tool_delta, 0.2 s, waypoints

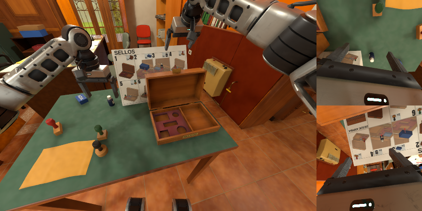R 96 138 562, -13 83 54, -97 0 -24, 110. L -240 276 364, 0 100 0, -100 0 2, 110. Base. Camera 429, 0 68 73, 100 0 0

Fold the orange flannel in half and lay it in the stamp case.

R517498489500502500500 L507502502500500499491 B500500500
